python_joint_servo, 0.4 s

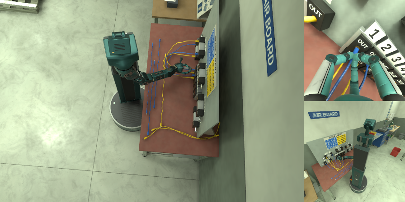R joints -102 16 59 65 -20 23, -28 584 107, 18 93 -33, 97 -12 19, 0, tips 0 -11 151, 2 1 148, -8 5 151. Torso joints 801. Base. Camera 805 -22 2122, -29 9 -95, 22 98 3
arm.servo_j([-1.789, 0.283, 1.027, 1.132, -0.342, 0.403])
arm.gripper.move(0.000)
arm.move_thumb(0.000, -0.011, 0.151)
arm.move_index(0.002, 0.001, 0.148)
arm.move_middle(-0.008, 0.005, 0.151)
torso.move(0.801)
base.move(0.000, 0.000, 0.000)

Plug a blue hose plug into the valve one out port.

arm.servo_j([-1.771, 0.331, 0.955, 1.205, -0.341, 0.322])
arm.move_thumb(0.000, -0.002, 0.147)
arm.move_index(-0.004, -0.002, 0.144)
arm.move_middle(0.003, -0.002, 0.144)
